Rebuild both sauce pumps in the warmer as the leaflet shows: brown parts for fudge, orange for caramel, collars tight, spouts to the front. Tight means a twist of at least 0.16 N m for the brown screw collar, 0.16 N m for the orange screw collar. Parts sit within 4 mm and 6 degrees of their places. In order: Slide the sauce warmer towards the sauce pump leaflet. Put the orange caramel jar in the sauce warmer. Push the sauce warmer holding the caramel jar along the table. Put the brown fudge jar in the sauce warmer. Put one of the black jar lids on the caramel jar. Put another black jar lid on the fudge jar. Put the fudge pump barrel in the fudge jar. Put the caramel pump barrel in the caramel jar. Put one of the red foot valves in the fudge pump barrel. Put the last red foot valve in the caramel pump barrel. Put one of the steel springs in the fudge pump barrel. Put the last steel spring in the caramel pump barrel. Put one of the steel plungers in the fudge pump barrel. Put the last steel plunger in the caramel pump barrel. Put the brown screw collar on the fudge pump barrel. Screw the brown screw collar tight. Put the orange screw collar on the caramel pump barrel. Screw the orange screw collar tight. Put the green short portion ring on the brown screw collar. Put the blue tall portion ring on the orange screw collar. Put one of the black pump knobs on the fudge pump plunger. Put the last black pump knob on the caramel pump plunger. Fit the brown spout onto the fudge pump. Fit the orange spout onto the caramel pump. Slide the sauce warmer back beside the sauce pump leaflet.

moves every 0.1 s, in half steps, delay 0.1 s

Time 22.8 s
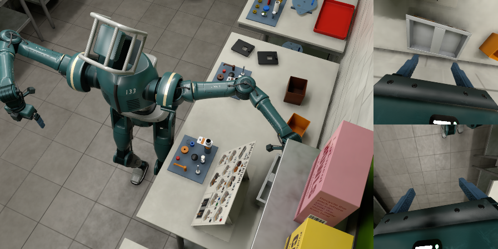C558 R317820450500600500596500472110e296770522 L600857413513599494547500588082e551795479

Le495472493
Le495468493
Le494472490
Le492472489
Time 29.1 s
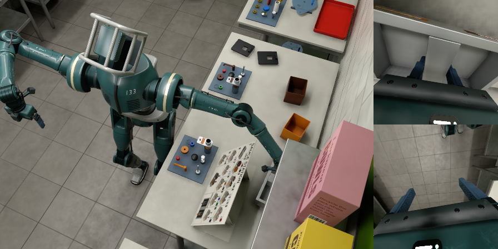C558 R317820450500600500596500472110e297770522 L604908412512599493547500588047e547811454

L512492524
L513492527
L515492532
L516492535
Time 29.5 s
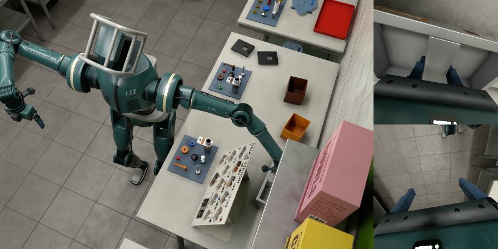C558 R317821449500600500596500472110e297770522 L604908412512599493547500588047e548811454

L517492538
L517492538
L501500503500500500500
hold
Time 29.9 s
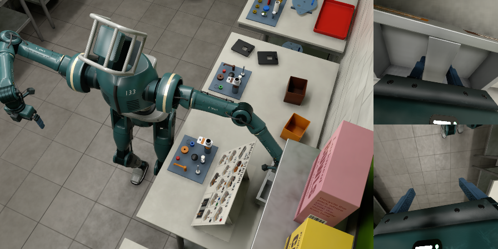C558 R317821449500600500596500472110e297770522 L604908413513599493547500588047e548810455

hold
hold
hold
hold
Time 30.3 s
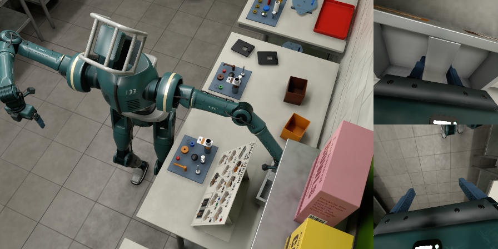C558 R317820450500600500596500472110e297770522 L604908413513599493547500588047e548811455

hold
L502496501
L502492501
L502488501
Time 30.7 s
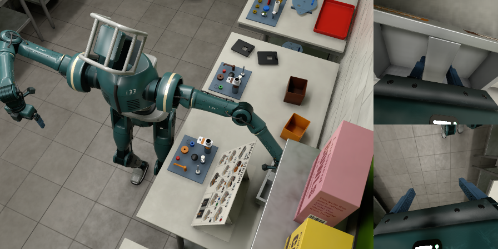C558 R317820450500600500596500472110e297770522 L604908413513599493547500588047e548810455

L502484501
L502480501
L502476501
L502472501
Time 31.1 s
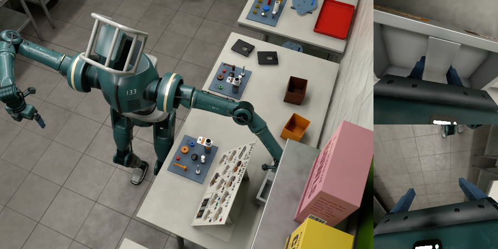C558 R317820450500600500596500472110e297770522 L604908413513599493547500588047e548809456

L502468501
L502464501
L502460501
L502456501
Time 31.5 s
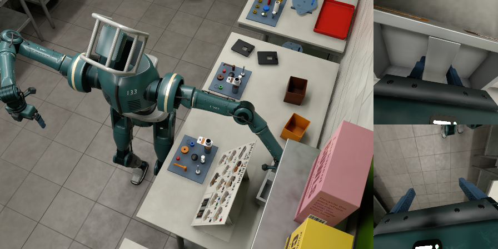C558 R318820449500600500596500472110e297770522 L604908413512599494547500588047e548809456

L504454502
L494494504498500499500
hold
hold
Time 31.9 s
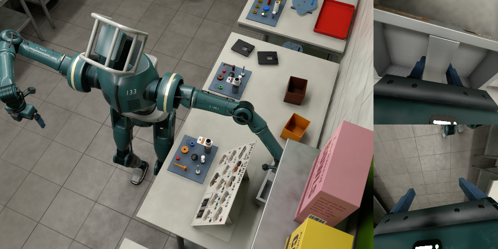C558 R317820450500600500596500472110e297770522 L604907413512599493548500588047e548809455

hold
L494498504502500501500
hold
L493498505
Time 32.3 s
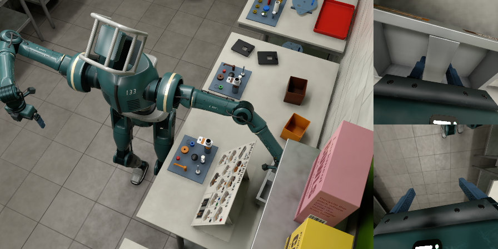C558 R317820450500600500596500472110e297770522 L604907413513599493548500588047e548809456

L494498508
L495498511
L496500516
L500500522
R498498504 L502500528
L503500533
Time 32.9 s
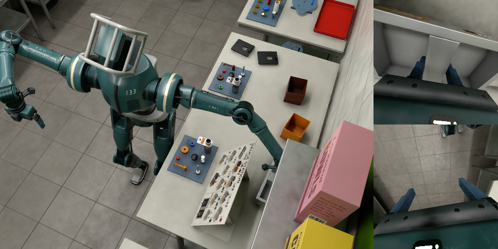C558 R317820450500600500596500472110e297770522 L604907413513599493548500588047e548809456

R500498504 L505500538
L505502543
L508502547
L510502547
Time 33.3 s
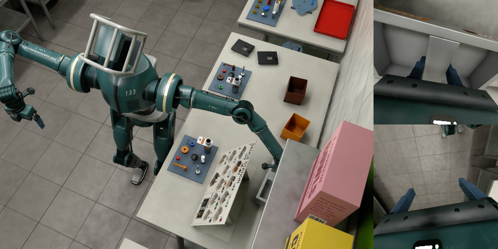C558 R316820449500600500596499472110e297770522 L604907414513599492548501588047e548808456

L510502550
L513502549
L511502544
L510502541
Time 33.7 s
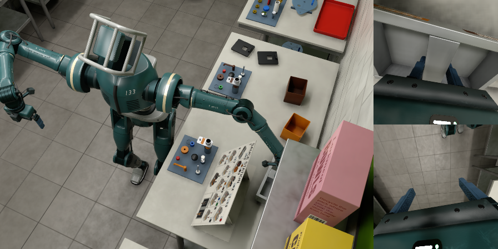C558 R316821450501600500596499472110e297770522 L605907417512599492548501588047e549808457

L510502539
hold
hold
hold
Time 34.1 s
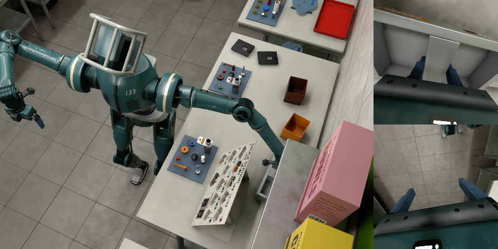C558 R316821450501600500596499472110e297770522 L605907419513599493548500588047e549807458

hold
hold
L506502532
L506502541502498501500
L508502556
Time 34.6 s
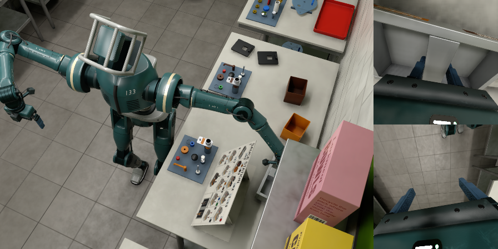C558 R316820449500600500596499472110e297770522 L605907419513599493548500588047e549806458

L508500569504496502500
L508500582
L509500592506496501500
L508500598506494501500
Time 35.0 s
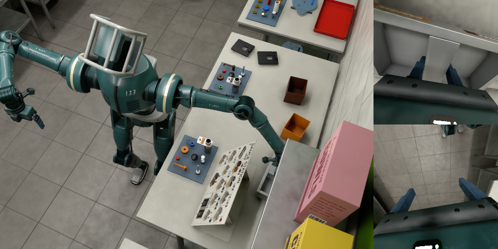C558 R316821449500600500596500472110e297770522 L606907424513599491547502588048e550804462

L507498600
L507498596508492502500
L507496593
L506496586
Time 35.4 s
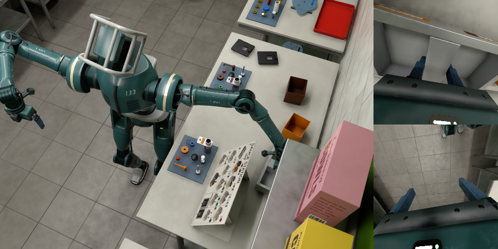C558 R317821449500600500596500472110e297770522 L606907433513599492545501589048e551801468

L506496564504494502490
L504494549506494501490
L504494540505496503490
L502496535504496502500
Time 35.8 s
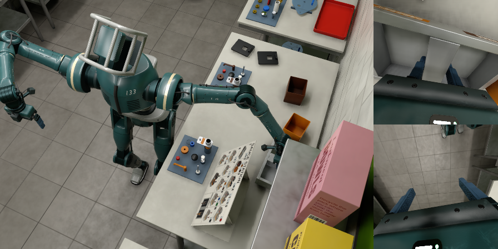C558 R317820449500600500596500472110e297770522 L606907440513599493544500590047e551801471

hold
hold
hold
hold
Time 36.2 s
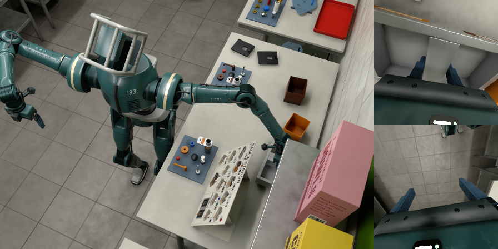C558 R317820449500600500596500472110e297770522 L606907441513599494544500590047e551801471

L503496521502496501516
L501498516
L497498505
L495502497
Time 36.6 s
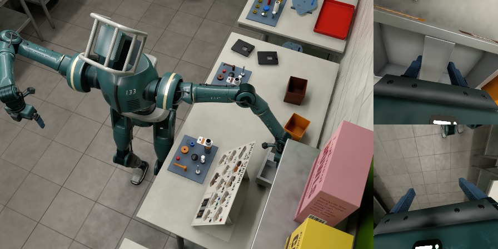C558 R317820450500600500596500472110e297770522 L607906443513599494543500590064e551801472

hold
hold
hold
hold
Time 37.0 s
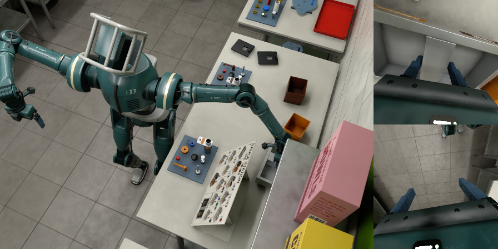C558 R317820450500600500596500472110e297770522 L607906442513599495542500591063e551801471

hold
hold
hold
L498500499
hold
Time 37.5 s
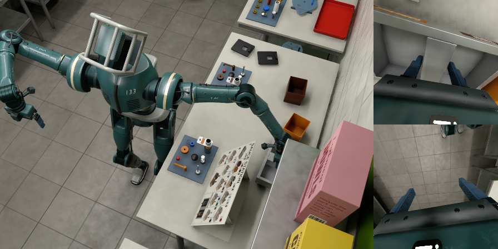C558 R317820450500600500596500472110e297770522 L606907442512599495543500590063e551801471

hold
hold
L500488500
L500472500
L498448504
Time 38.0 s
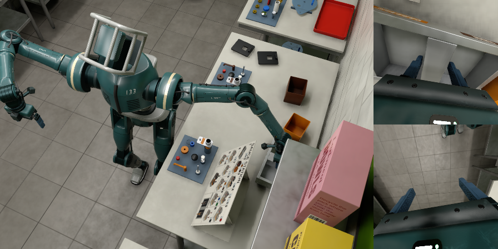C558 R317820450500600500596500472110e297770522 L606905442512599495543500590063e551798473

L498428504500498500481
L497430505501486503500
L495446506502474505500
L495458509502468505500
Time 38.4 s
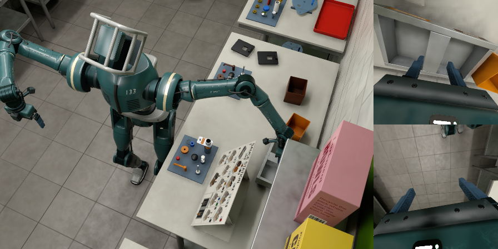C558 R317820450500600500596500472110e297770522 L606891443512599496536500593049e549789478

L495462511502466505500
L495466513500464504500
L497470514499464506500
L498480513499466506500
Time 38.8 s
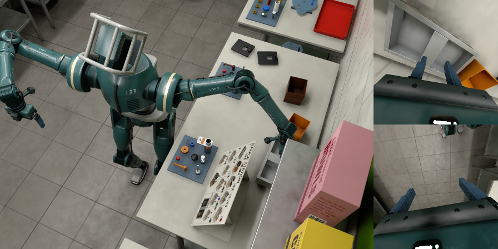C558 R317820450500600500596500472110e297770522 L605883446509600500510500599044e548783479

L500490509500466504500
L500494509499466502500
L500494509499466502500
L499494511499466502500
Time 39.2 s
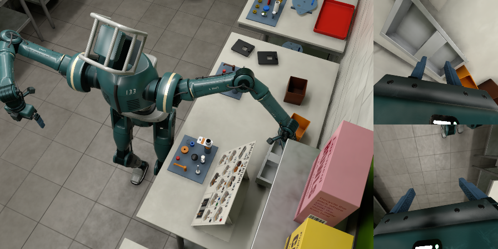C558 R317820450500600500596500472110e297770522 L604880448506600501484500599044e547782478

L500494509499464502500
L500496509498464504500
L500496509498466504500
L497496510499466502500
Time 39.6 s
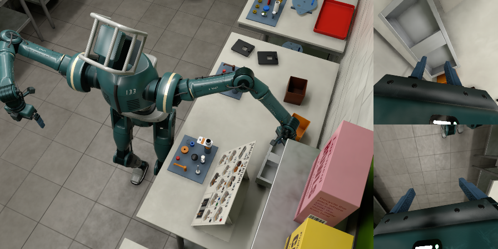C558 R317820450500600500596500472110e297770522 L604879450503600501458501591044e547781477

L499494511499466502500
L499494511498466504500
L499496511498466504500
L500496509499466502500
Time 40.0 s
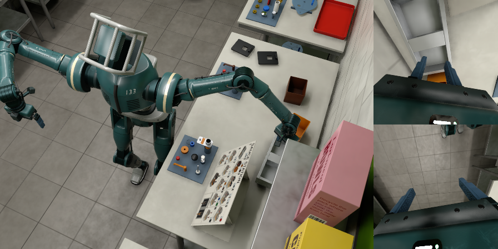C558 R317820450500600500596500472110e297770522 L604878452501600500436500576044e547780477

L498496508499468502500
L499498506499478502500
L500498504499486502500
hold
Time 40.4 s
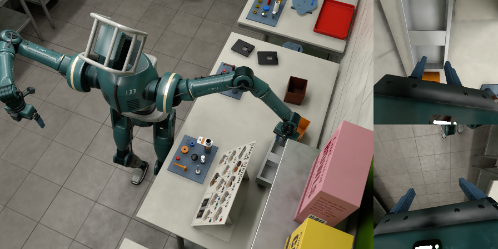C558 R317820450500600500596499472110e297770522 L604877454500600500421500562044e547779477

hold
hold
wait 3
L502500501
hold
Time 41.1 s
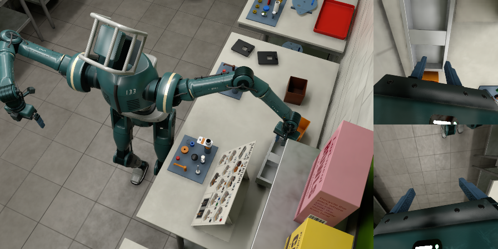C558 R317820450500600500596500472110e297770522 L604877454499600500420500560044e547779477

L500500500
hold
B499500500
B492501500
B480503500
B465505500
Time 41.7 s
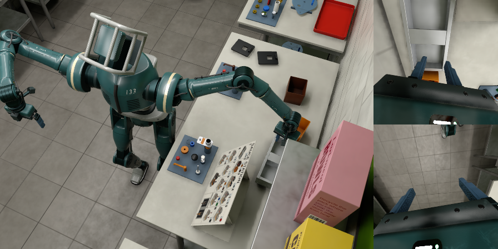C558 R317821451501600500596499472110e298770526 L605877455500600500420500561044e548779481

L502500505500500500500 B453506500
B446507500
B442508500
B443508500
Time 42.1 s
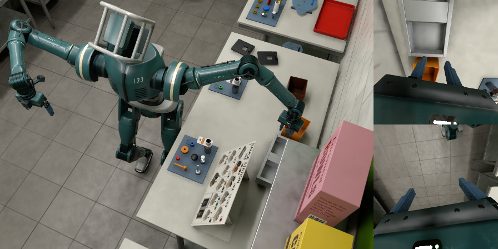C558 R326820472500600500596499472110e308770547 L614877475500600500420500561044e558779502

B447507500
B456506500
B468504500
B481503500
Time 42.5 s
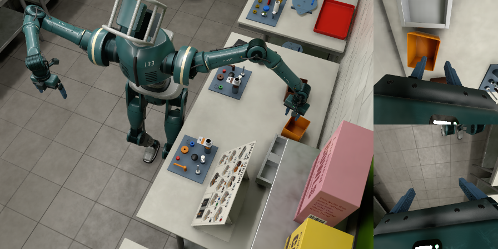C558 R336820492500600499596500472110e316770565 L623877496500600500420500561044e566779520

hold
hold
hold
L500500500
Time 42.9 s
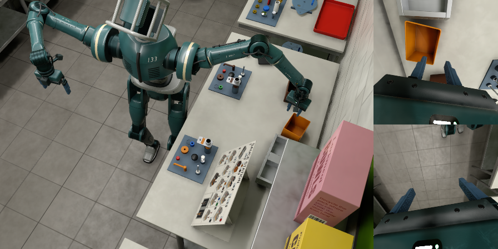C558 R337820494500600500596500472110e317770567 L624877498500600500420500561044e567779521

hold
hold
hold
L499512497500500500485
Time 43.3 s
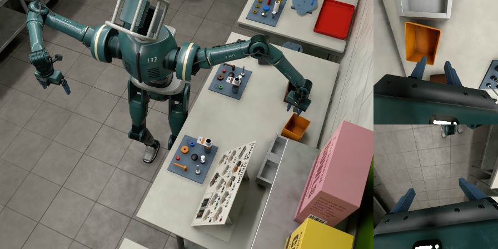C558 R337820494500600500596500472110e317770567 L624877498500600500420500561044e567779521

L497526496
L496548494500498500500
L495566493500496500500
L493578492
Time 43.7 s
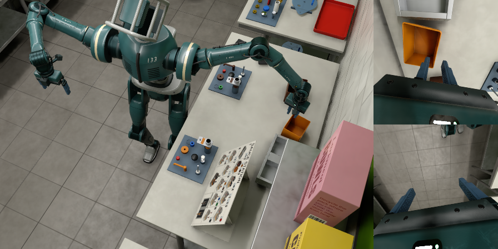C558 R337820495500600500596499472110e317770567 L624885497499600500420500560029e569785519

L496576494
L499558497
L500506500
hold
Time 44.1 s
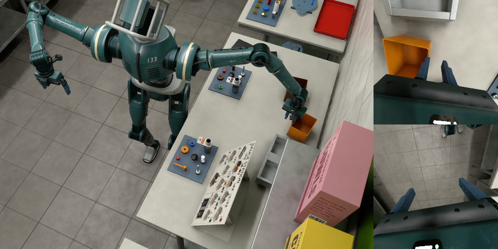C558 R337820495500600500596499472110e317770567 L623892497500600500419500559029e569789517

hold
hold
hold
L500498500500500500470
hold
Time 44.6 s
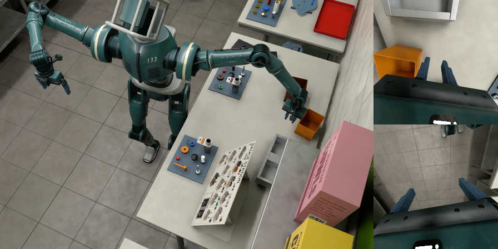C558 R337820494500600500596499472110e317770567 L623892497499600500419500559028e569789517

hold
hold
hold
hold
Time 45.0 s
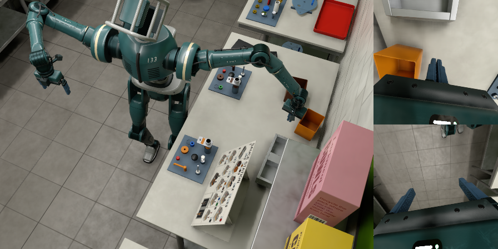C558 R337820494500600500596500472110e317770567 L623892497499600500419500559000e569789517

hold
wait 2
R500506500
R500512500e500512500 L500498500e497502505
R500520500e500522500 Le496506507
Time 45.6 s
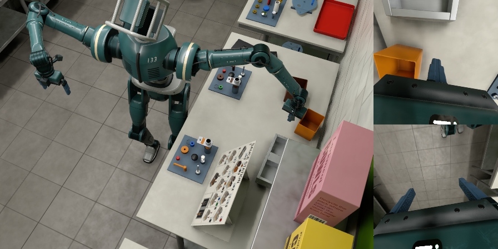C558 R337822494500600500596500472110e317771567 L623892497500600500419500559000e569789518

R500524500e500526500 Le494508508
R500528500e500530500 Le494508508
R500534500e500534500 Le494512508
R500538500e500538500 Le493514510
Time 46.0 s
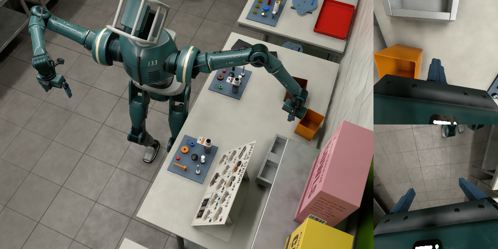C558 R337828494500600500596500472110e317778567 L623892497500600500419500559000e568791519

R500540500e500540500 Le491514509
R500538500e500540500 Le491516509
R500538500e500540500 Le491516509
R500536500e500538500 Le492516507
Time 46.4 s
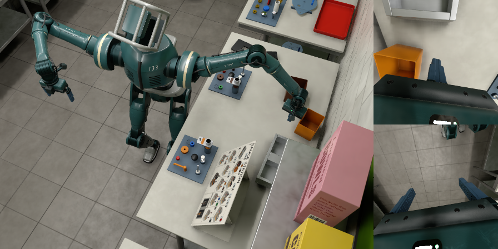C558 R337837494500600500596500472110e317787567 L623892497500600500419500559000e566794521

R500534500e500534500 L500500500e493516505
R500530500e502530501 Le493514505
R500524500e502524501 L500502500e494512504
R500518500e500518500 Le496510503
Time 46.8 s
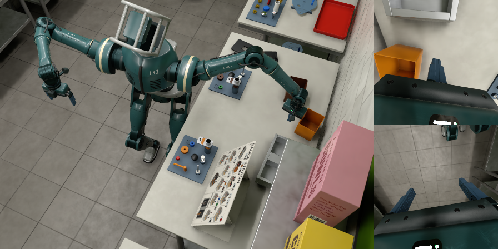C558 R337844494500600500596500472110e317793567 L623892497500600500419500559000e564797522

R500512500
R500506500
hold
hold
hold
